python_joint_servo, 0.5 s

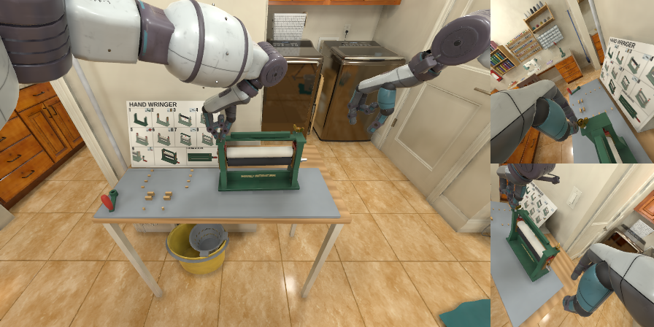R joints 146 72 -110 105 94 -59 11, 725 -393 327, 0 0 -100, 92 38 0, 24, tips 21 27 153, 22 89 154, 9 54 92. L joints 139 8 -117 76 97 -110 154, 790 34 270, 5 9 -99, 9 -99 -9, 0, tips 22 -49 153, 26 -67 155, 9 -56 79. Torso joints 444. Base. Head -4 38. Camera 220 -7 592, 79 -6 -62, -8 -100 0
right.servo_j([2.544, 1.258, -1.920, 1.829, 1.636, -1.026, 0.189])
right.gripper.move(0.024)
right.move_thumb(0.021, 0.027, 0.153)
right.move_index(0.022, 0.089, 0.154)
right.move_middle(0.009, 0.054, 0.092)
left.servo_j([2.420, 0.141, -2.050, 1.335, 1.693, -1.927, 2.689])
left.gripper.move(0.000)
left.move_thumb(0.022, -0.049, 0.153)
left.move_index(0.026, -0.067, 0.155)
left.move_middle(0.009, -0.056, 0.079)
torso.move(0.444)
base.move(0.000, 0.000, 0.000)
head.move(-0.077, 0.664)

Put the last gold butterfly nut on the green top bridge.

right.gripper.move(0.023)
right.move_thumb(0.021, 0.028, 0.153)
right.move_middle(0.009, 0.054, 0.093)
left.servo_j([2.411, 0.142, -2.051, 1.340, 1.688, -1.921, 2.696])
left.move_thumb(0.026, -0.064, 0.148)
left.move_index(0.028, -0.053, 0.149)
left.move_middle(0.009, -0.055, 0.079)
